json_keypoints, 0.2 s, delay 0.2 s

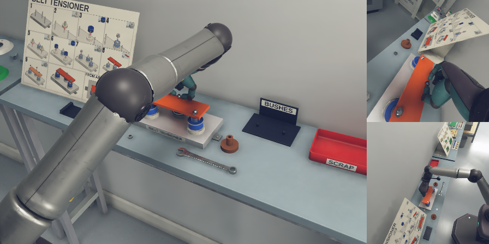R 665 5 957, 0 0 -100, 6 100 0, 9, tips 17 30 106, 18 65 108, 6 44 74, -10 40 66, -22 39 60. Base. Camera -100 -523 1641, 64 43 -64, 52 -85 -6
{"arm": {"points": [664.4, 5.1, 1077.2, 664.1, -9.9, 957.3, 665.8, 19.2, 957.2], "thumb": [17.1, 30.0, 106.1], "index": [17.6, 64.6, 107.6], "middle": [6.1, 43.7, 73.8], "ring": [-10.0, 40.3, 65.9], "little": [-21.5, 38.8, 59.7]}, "base": [0.0, 0.0, 0.000]}

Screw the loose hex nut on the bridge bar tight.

{"arm": {"points": [664.4, 4.6, 1077.1, 664.0, -7.8, 957.1, 665.1, 16.5, 957.1], "thumb": [17.1, 35.0, 106.1], "index": [17.6, 59.5, 107.6], "middle": [5.7, 44.0, 73.3], "ring": [-10.1, 40.4, 65.7], "little": [-21.3, 38.7, 59.7]}, "base": [0.0, -0.1, 0.000]}
